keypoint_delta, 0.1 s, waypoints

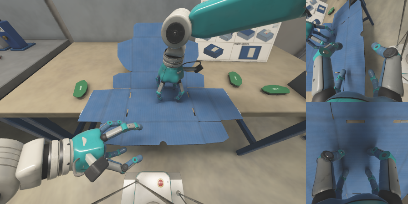R 60 288 291, 0 100 0, -70 0 -71, 65, tips 0 -39 123, 39 0 123, 0 39 123, -39 0 123. L -63 279 99, 71 57 42, 51 0 -86, 90, tips 0 52 124, 52 0 123, 0 -52 124, -52 0 124. Base. Head 0 50. Camera 1106, 0 77 64, 100 0 0

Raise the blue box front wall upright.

R500507502497500493503499501i500500501m500499500r500500500 L526500523498501503502501495t500500500i500500500m500500500r500500500 E499497
